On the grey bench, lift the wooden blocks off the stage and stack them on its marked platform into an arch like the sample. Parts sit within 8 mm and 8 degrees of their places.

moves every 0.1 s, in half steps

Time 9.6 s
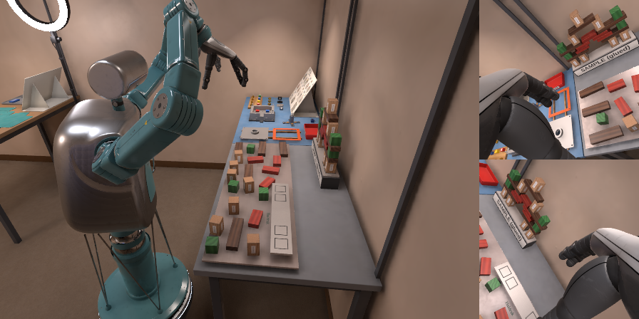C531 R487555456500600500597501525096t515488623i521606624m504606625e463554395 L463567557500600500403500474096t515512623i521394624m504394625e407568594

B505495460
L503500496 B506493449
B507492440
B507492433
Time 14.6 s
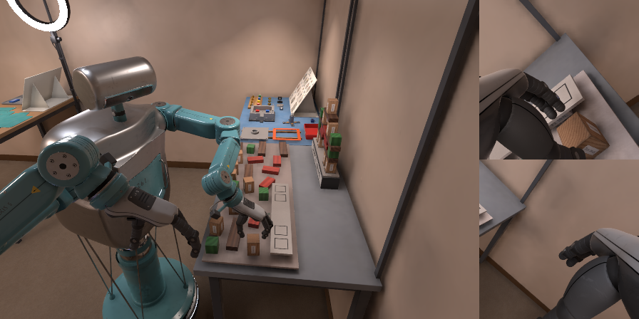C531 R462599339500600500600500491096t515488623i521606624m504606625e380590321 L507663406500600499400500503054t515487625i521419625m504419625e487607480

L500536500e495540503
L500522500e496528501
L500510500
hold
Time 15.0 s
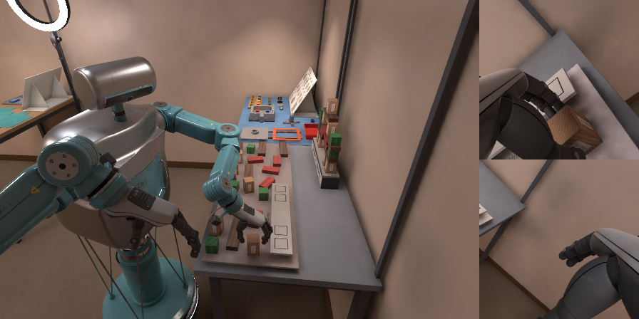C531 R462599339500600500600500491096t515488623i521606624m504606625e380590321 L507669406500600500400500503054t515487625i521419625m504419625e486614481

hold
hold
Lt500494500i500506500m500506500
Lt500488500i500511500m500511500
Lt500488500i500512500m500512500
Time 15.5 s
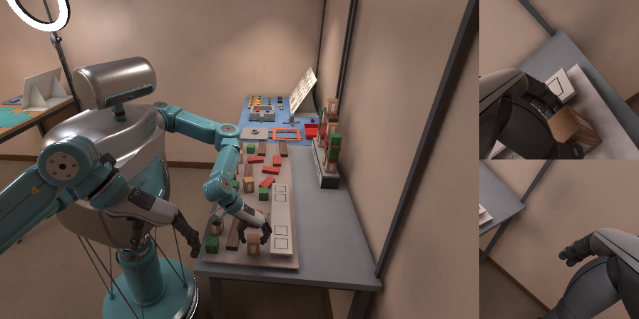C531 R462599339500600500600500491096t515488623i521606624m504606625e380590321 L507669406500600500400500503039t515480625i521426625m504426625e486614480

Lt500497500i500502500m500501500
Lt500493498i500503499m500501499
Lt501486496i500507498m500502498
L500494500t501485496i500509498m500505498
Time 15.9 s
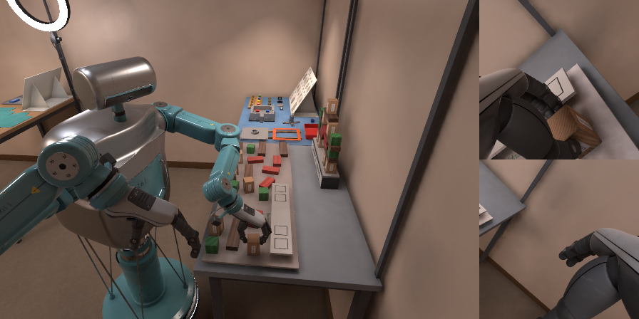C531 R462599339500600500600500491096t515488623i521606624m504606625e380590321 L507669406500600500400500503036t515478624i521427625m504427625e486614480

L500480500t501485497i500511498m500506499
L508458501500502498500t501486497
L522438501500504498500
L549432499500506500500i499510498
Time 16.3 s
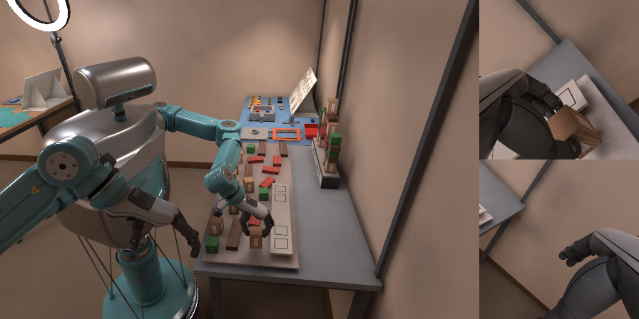C531 R462599339500600500600500491096t515488623i521606624m504606625e380590321 L510659406501600500400501505035t515478624i522428625m504427625e487610481

L577440499500508500500
L589462499500510500500
L583488500500510500500
L559508499e497496495
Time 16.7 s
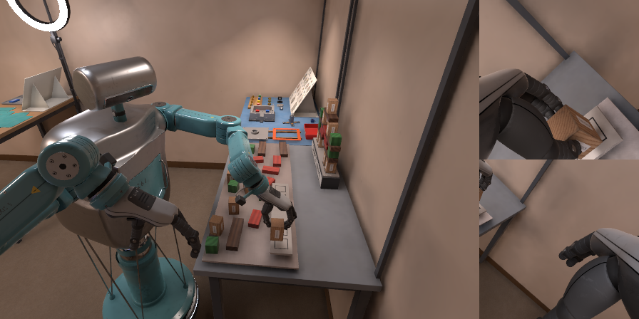C531 R462599339500600500600500491096t515488623i521606624m504606625e380590321 L526652406500600500401500511035t515478624i521428625m504427625e487605482

L531518499
L512516500500502498500
hold
hold
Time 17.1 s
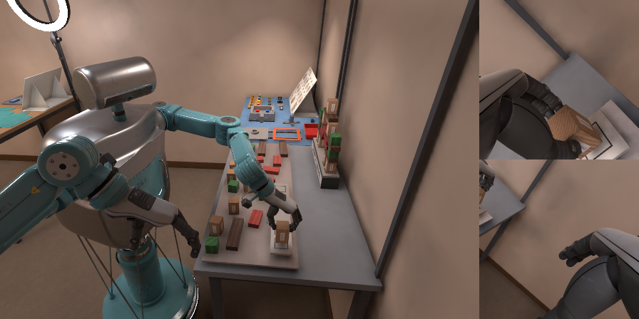C531 R462599339500600500600500491096t515488623i521606624m504606625e380590321 L530655406500600500401500513035t515478624i521428625m504427625e487606481

L498500500498500500500
hold
L500500500
L500502498
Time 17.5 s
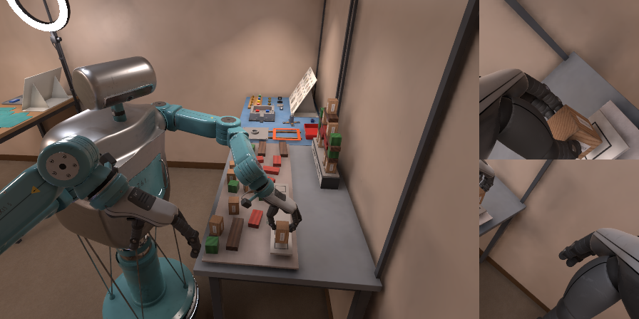C531 R462599339500600500600500491096t515488623i521606624m504606625e380590321 L530655406501600500401501512035t515478624i521428625m504427625e487606481

L500508498
L498516498
L498524500
L500524500
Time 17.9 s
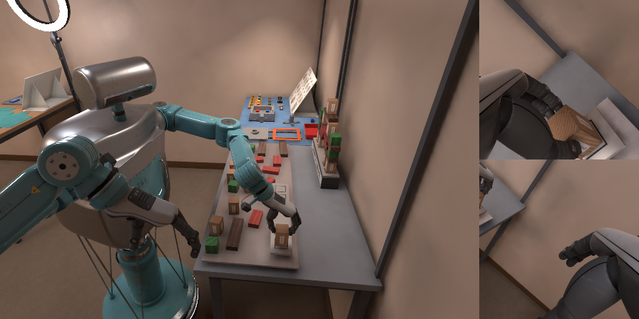C531 R462599339500600500600500491096t515488623i521606624m504606625e380590321 L530659406500600500401500513035t515478624i521428625m504427625e487608481

L500518500
L500508498
hold
L500502500
hold
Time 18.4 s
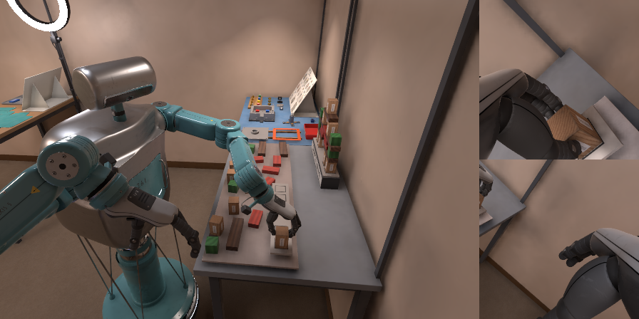C531 R462599339500600500600500491096t515488623i521606624m504606625e380590321 L530661406501600500401501513035t515478624i521428625m504427625e487609481

hold
L500500500t500493499i500505499m500503499
Lt499500500i500501500m500501500
L500498500t500501500i500499500m500499500
Lt500501500i500498500m500498500
L500496500t500501500i500497500m500497500
L500492500t500502500i500497500m500497500
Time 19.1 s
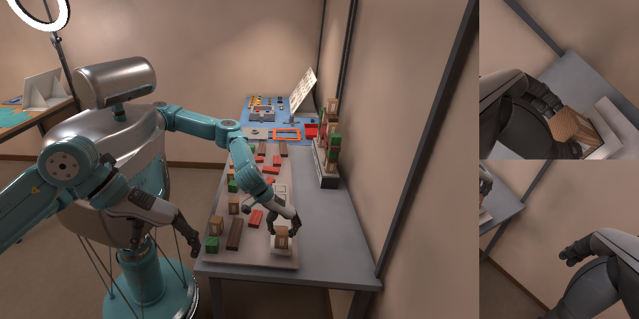C531 R462599339500600500600500491096t515488623i521606624m504606625e380590321 L530661406500600500401501512040t515480624i521425625m504425625e487609481

L500480500t500507500i500493500m500493500
L499470504
L495464519500508500500i500496500
L488466541500518500500
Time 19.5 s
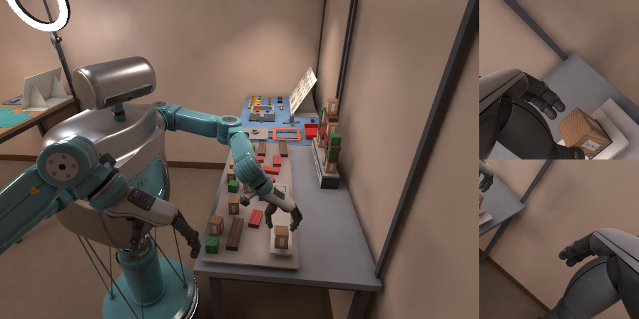C531 R462599339500600500600500491096t515488623i521606624m504606625e380590321 L529654409501600500401501516053t515487624i521419625m504419625e488606483

L482472566500528500500t500501500e530484598
L477480586500536500500e528488620
L474488595500540502500e519494630
L473494597500542502500
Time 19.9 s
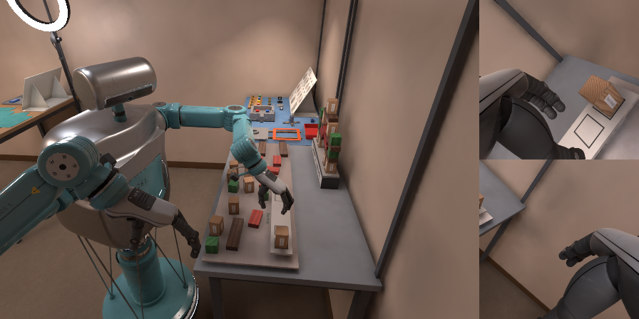C531 R462599339500600500600500491096t515488623i521606624m504606625e380590321 L524650426501600499409501541053t515487624i521419625m504418625e493604507

L473498597502542502500
L471502597502542502500
L471506597502542502500
L473508597502542502500
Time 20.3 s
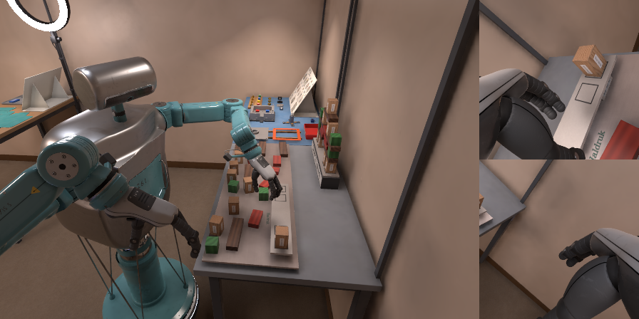C531 R462599339500600500600500491096t515488623i521606624m504606625e380590321 L518651447501600500425501567053t515487624i521419625m504418625e490605533

L473508597500542502500e455496609
L473510597500540502500e448494601
L473512597500540502500e441496594
L474516595502542500500
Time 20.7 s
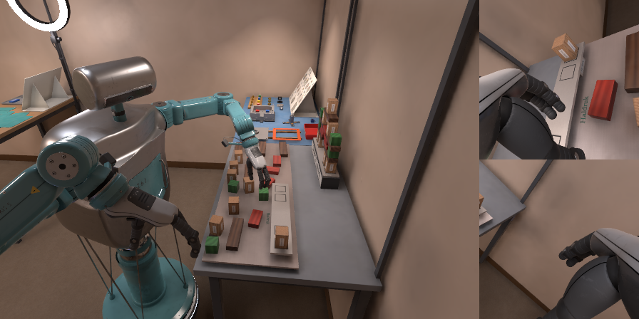C531 R462599339500600500600500491096t515488623i521606624m504606625e380590321 L512653467500600499448501586053t515487624i521419625m504418625e480605555

L474518595502542500500
L474522591500540502500
L478522580500534502500
L484522566500528502500
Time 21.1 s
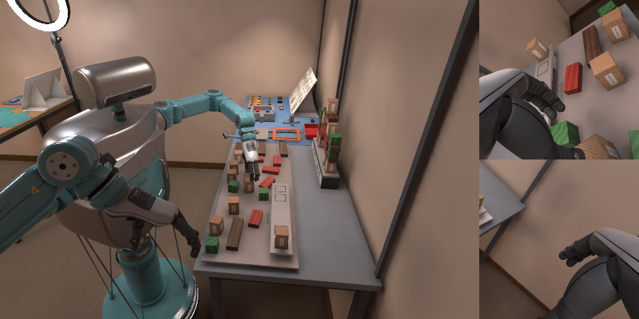C531 R462599339500600500600500491096t515488623i521606624m504606625e380590321 L508656483501600499470501596053t515487624i521419625m504418625e467605569

L489522543502518502500
L494518523502510500500
L497512510
L499504504
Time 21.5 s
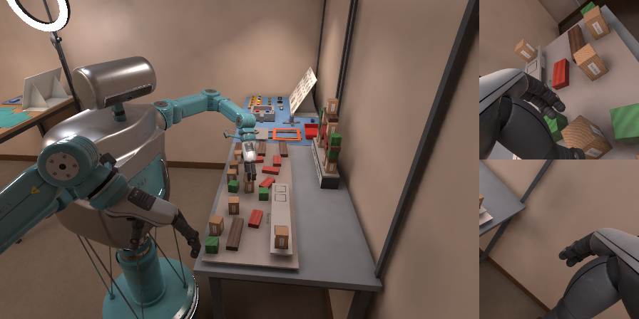C531 R462599339500600500600500491096t515488623i521606624m504606625e380590321 L506660489500600500480500598053t515487624i521419625m504418625e463605572

hold
hold
L502508502
L502520502
L502534502
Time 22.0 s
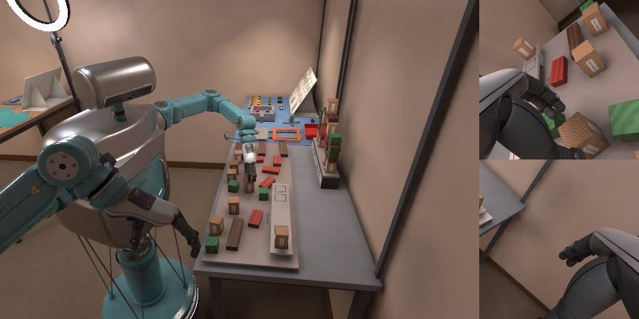C531 R462599339500600500600500491096t515488623i521606624m504606625e380590321 L506663490500600500479500598053t515487624i521419625m504418625e463606572

L500540500
L500532500
L500520500
L500510500
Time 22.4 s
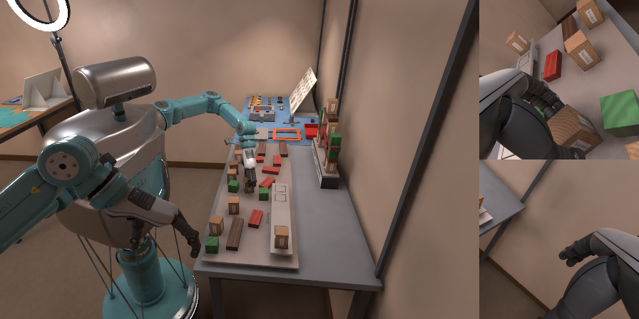C531 R462599339500600500600500491096t515488623i521606624m504606625e380590321 L506669490500600500479500598053t515487624i521419625m504418625e463608571

hold
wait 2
Lt500494500i500506500m500506500
Lt500488500i500511500m500511500
Lt500488500i500512500m500512500
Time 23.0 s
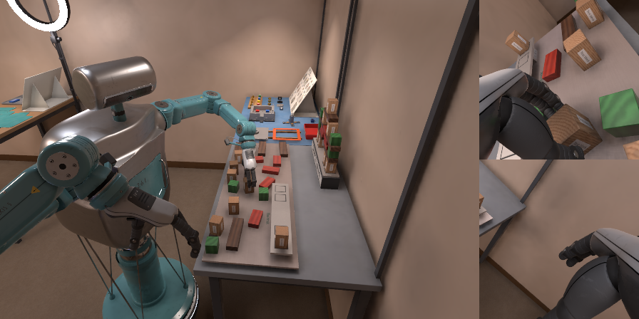C531 R462599339500600500600500491096t515488623i521606624m504606625e380590321 L506669490500600500479500598043t515482624i521424625m504424625e463608571

Lt500497500i500501500m500501500
Lt501493499i500503499m500501499
Lt501487497i500507498m500502498
L500492500t501485497i500510498m500505498
L500478500t501485497i500511498m500506499
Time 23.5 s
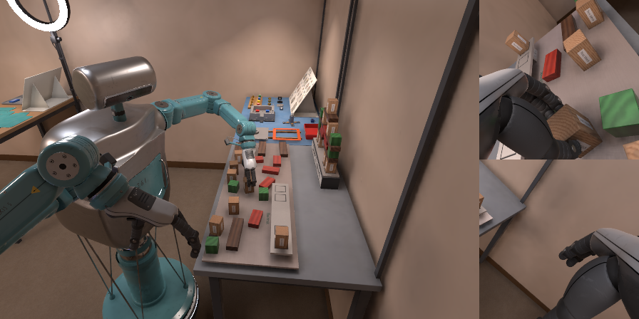C531 R462599339500600500600500491096t515488623i521606624m504606625e380590321 L506668490500600500479500598035t515477624i521427625m504427625e463608571

L503454496498496502500
L511428492498488502500
L523420483500474500500i499510498
L534432473500460500500e523478483
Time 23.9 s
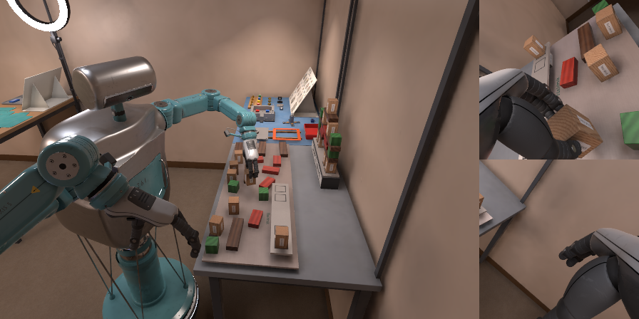C531 R462599339500600500600500491096t515488623i521606624m504606625e380590321 L508657489500600499473501596035t515478624i522428625m504427625e464605571

L544450466500452500500
L548466463500446500500
L548480463500444500500
L550490463500444500500
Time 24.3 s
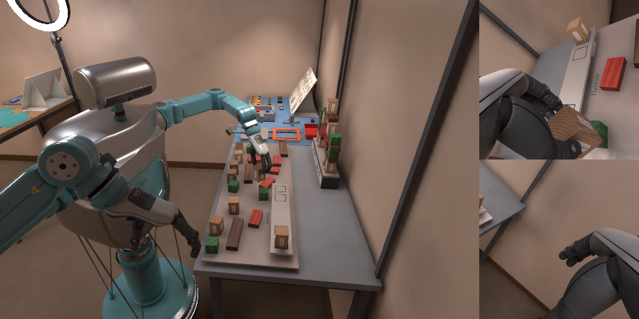C531 R462599339500600500600500491096t515488623i521606624m504606625e380590321 L518648481499600500437500578035t515478624i521428625m504427625e471602565

L550498461500444498500
L548506461500442498500
L548512463500442500500
L548518463500444500500e542502434
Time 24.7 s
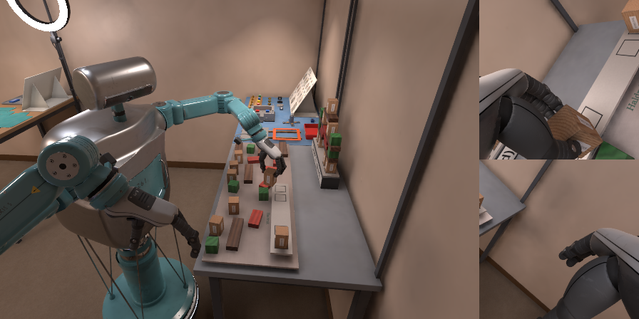C531 R462599339500600500600500491096t515488623i521606624m504606625e380590321 L529648473500600500411500546035t515478624i521428625m504428625e481603553

L544522466500450498500
L537524471500458498500
L525528480500470500500
L514526488500482500500
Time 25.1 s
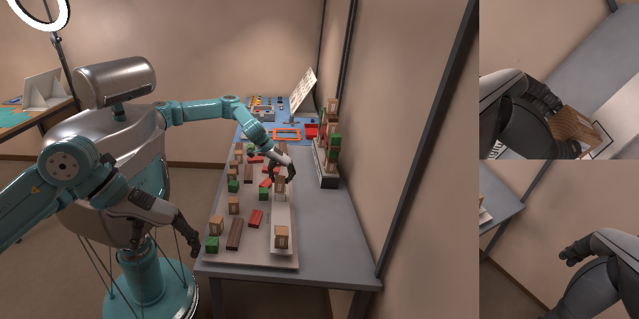C531 R462599339500600500600500491096t515488623i521606624m504606625e380590321 L537653467500600500401500516035t515478624i521428625m504428625e487605541

L507516495500490500500
hold
L500502500
hold
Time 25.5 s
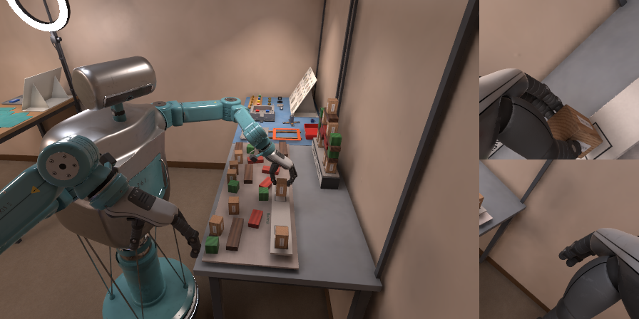C531 R462599339500600500600500491096t515488623i521606624m504606625e380590321 L538655466500600500401500512035t515478624i521428625m504428625e488606539

hold
L498504500500502500500
L498508500
L500514500
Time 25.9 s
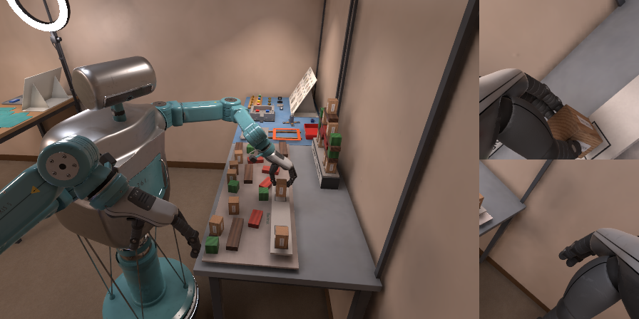C531 R462599339500600500600500491096t515488623i521606624m504606625e380590321 L537656466500600500401500513035t515478624i521428625m504428625e488606539

L500518500500502500500
L500520500
L500518500
L500514500
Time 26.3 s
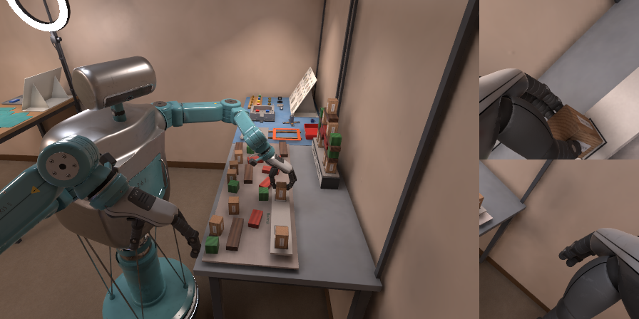C531 R462599339500600500600500491096t515488623i521606624m504606625e380590321 L537660466500600500401500514035t515478624i521428625m504428625e488608539

L500508500
hold
L500502500
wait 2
Lt500492498i500505499m500503499
Lt500501500i500501500m500501500
L500500500i500499500m500499500
L500498500t500501500i500498500m500498500
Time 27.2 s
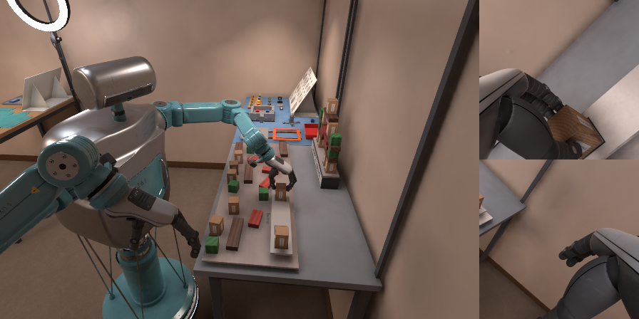C531 R462599339500600500600500491096t515488623i521606624m504606625e380590321 L537661466500600500401500514038t515480624i521427625m504427625e488609539

L500496500t500501500i500497500m500497500
L500492500t500502500i500497500m500497500
L500478500t500508500i500493500m500493500
L497462504500502500500
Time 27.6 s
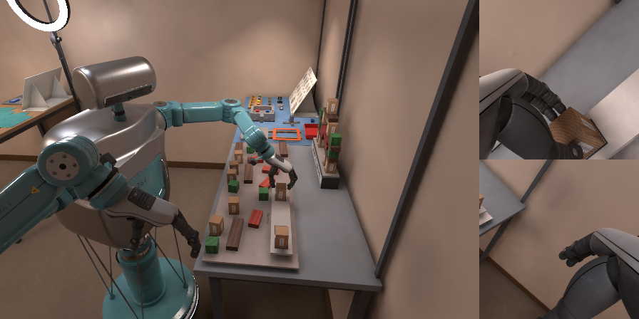C531 R462599339500600500600500491096t515488623i521606624m504606625e380590321 L537658466500600500401500514048t515484624i521421625m504421625e488608539

L489444521500510500500e492468527
L479436543500520500500
L467448570500530500500
L459468587500538500500
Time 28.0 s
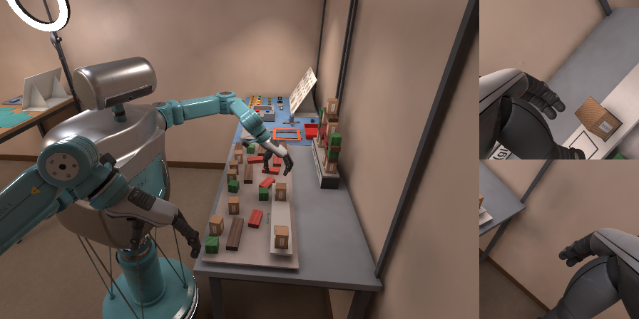C531 R462599339500600500600500491096t515488623i521606624m504606625e380590321 L532646477500600500405500530054t515488624i521419625m504419625e483602550

L453486596502542500500
L453498596500544500500
L453508596500546502500
L453512598500546502500
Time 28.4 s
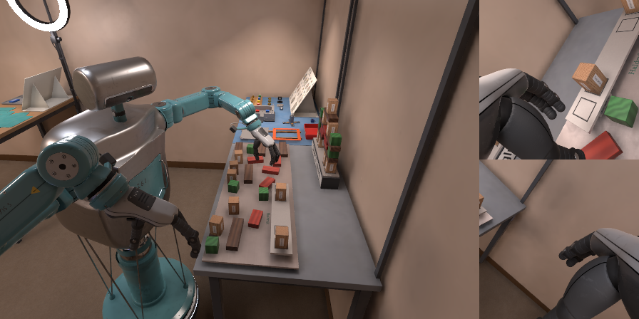C531 R462599339500600500600500491096t515488623i521606624m504606625e380590321 L522646497500600500419501559054t515488624i521419625m504418625e465602570

L453514598500544502500
L453518598500544500500
L453522596500544500500
L455524596502542502500
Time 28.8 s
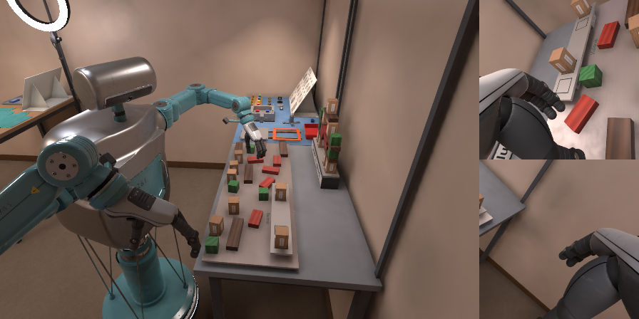C531 R462599339500600500600500491096t515488623i521606624m504606625e380590321 L513649515501600500439501579054t515488624i521419625m504418625e445601582

L455526596502542502500
L455528596500544502500
L453528596500544502500
L453530594500542500500e462504508
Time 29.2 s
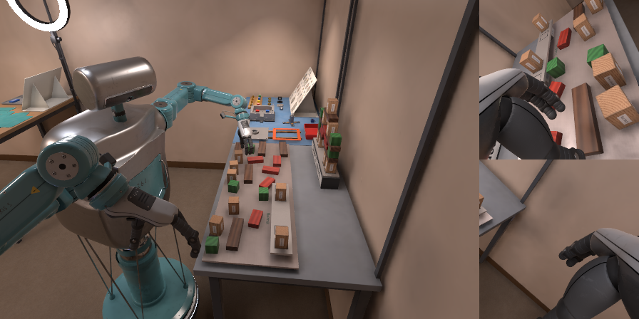C531 R462599339500600500600500491096t515488623i521606624m504606625e380590321 L503655535500600499466501594054t515488624i521419625m504418625e433599585

L459528585502538500500
L467524570502532500500
L476518549502524502500
L485510530502514502500
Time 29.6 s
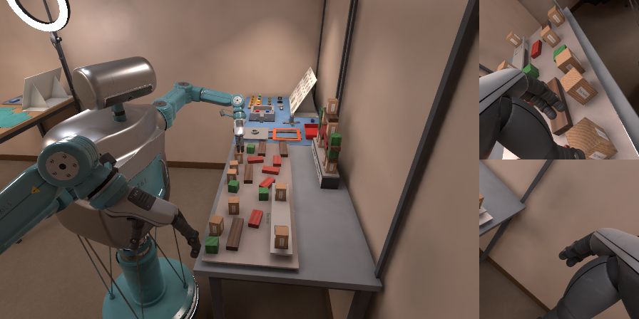C531 R462599339500600500600500491096t515488623i521606624m504606625e380590321 L496660550500600499490501599054t515488624i521419625m504418625e428600586

L494506515
L497502506502502500500
L500500500
hold
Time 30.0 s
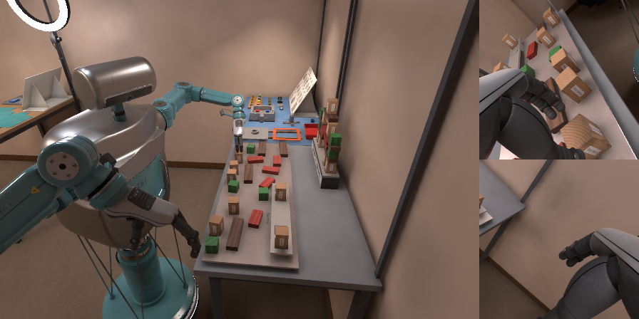C531 R462599339500600500600500491096t515488623i521606624m504606625e380590321 L495660551500600500492500600054t515488624i521419625m504418625e428600586

L502502498
L502510500
L502518500500498502500
L500530500
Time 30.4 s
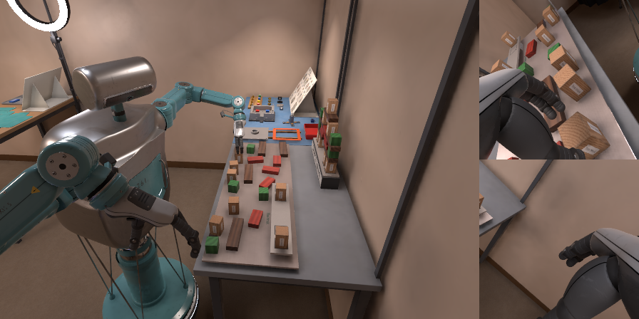C531 R462599339500600500600500491096t515488623i521606624m504606625e380590321 L496663551499600500491500600054t515488624i521419625m504418625e429600586

L500538500
L500534500
L500522498
L500510498
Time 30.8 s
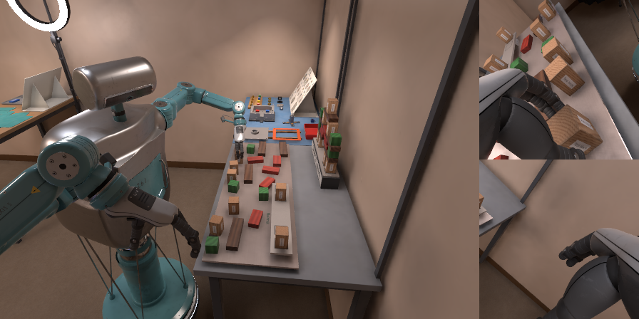C531 R462599339500600500600500491096t515488623i521606624m504606625e380590321 L496669551499600500491500600054t515488624i521419625m504418625e431600586

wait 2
Lt501496500i500503500m500503500
Lt501490500i500508500m500509500
Lt500487500i500512500m500512500
Lt500499500i500501500m500501500
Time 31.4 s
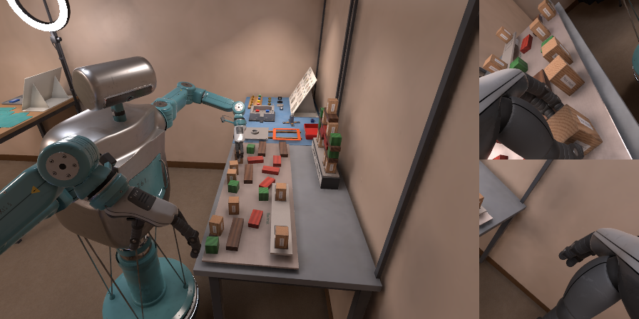C531 R462599339500600500600500491096t515488623i521606624m504606625e380590321 L496669551499600500491500600039t515480624i521426625m504426626e431600586

Lt500495499i500503499m500501499
Lt501489498i500506499m501502499
L500498500t501483496i500510498m501506498
L500482502t501486497
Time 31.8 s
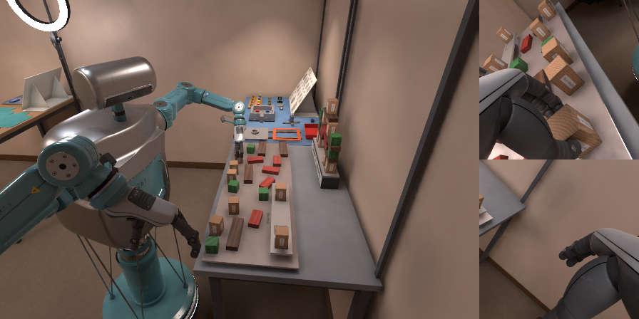C531 R462599339500600500600500491096t515488623i521606624m504606625e380590321 L495669551499600500491500600035t515477624i521427625m504426625e431600586

L500462500500500498500t501486497i499510498m500506499
L503436492500496498500
L511418481500490500500
L526420459500476500500
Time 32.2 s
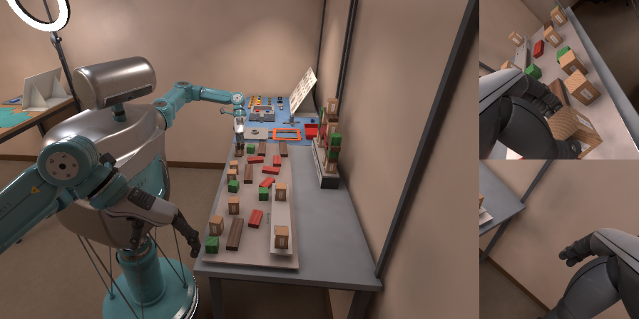C531 R462599339500600500600500491096t515488623i521606624m504606625e380590321 L497654549500600500485500599035t515477624i521428625m504427625e428599586

L540436435500464500500
L548456422500458500500
L551472419500456500500
L551484417498454500500
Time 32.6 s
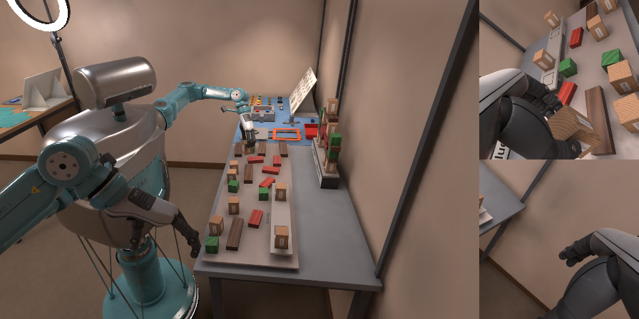C531 R462599339500600500600500491096t515488623i521606624m504606625e380590321 L507646532500600501456499590035t515477624i521428625m504427625e434599585

L551490415498452500500
L553496415498452500500
L553502415500454498500
L551506415500454498500
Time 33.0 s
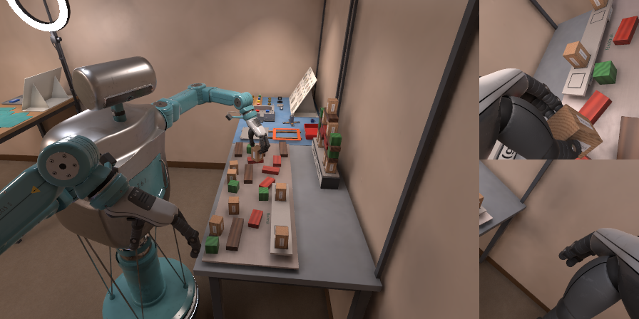C531 R462599339500600500600500491096t515488623i521606624m504606625e380590321 L518645515500600501429499570035t515477624i521428625m504427625e447600581

L551508415498452498500e581508460
L553512415498452500500
L553514415500452500500
L551522417502454500500
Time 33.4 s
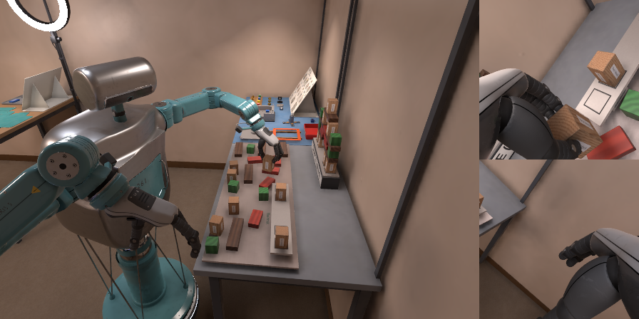C531 R462599339500600500600500491096t515488623i521606624m504606625e380590321 L529648496499600500409499542035t515477624i521428625m504427625e465602570

L551524419500454498500
L545526428500460498500
L537528443502466498500
L524528463502478498500
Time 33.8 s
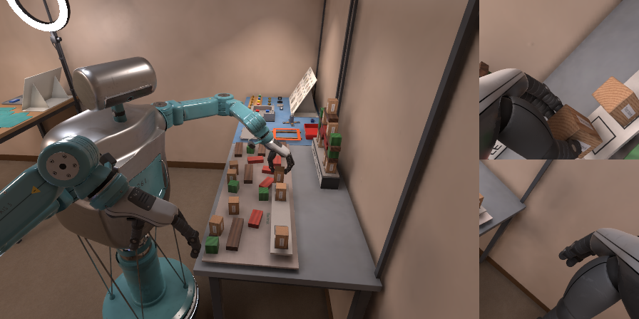C531 R462599339500600500600500491096t515488623i521606624m504606625e380590321 L537652484500600500402500518035t515477624i521428625m504427625e480605554

L513522480500488498500
L505512493
L500504498500498500500
hold
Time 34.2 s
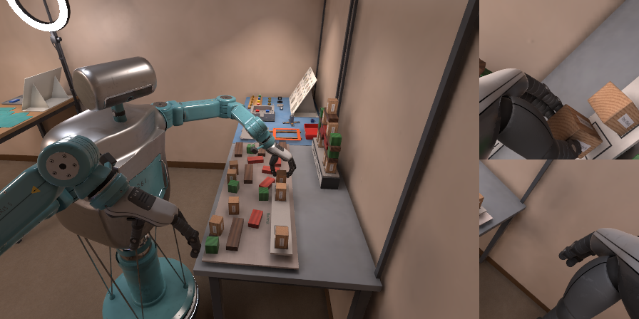C531 R462599339500600500600500491096t515488623i521606624m504606625e380590321 L539655481500600500401500512035t515477624i521428625m504427625e482607550

hold
L500506500500502500500
L500512500
L500522500
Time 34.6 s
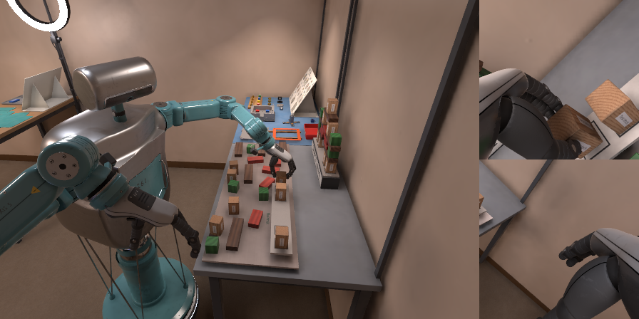C531 R462599339500600500600500491096t515488623i521606624m504606625e380590321 L539657481500600500401500513035t515477624i521428625m504427625e482607550

L500526500
L500522500
L500514500e500496500
Le500494502
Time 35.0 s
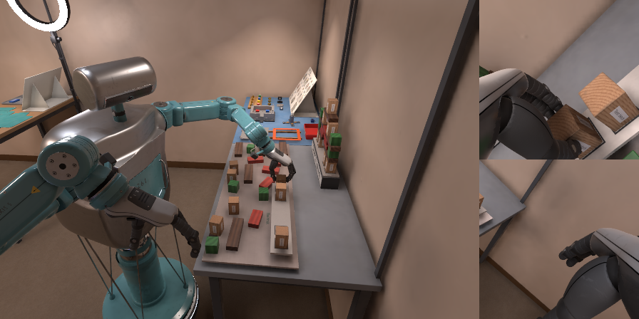C531 R462599339500600500600500491096t515488623i521606624m504606625e380590321 L539661481500600500401500513035t515478624i521428625m504427625e482609550

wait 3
Lt500489498i500507499m500504499
L500500500t500496500i500502500m500501500
Lt500501500i500499500m500499500
L500498500t500501500i500499500m500499500
L500496500t500502500i500498500m500498500
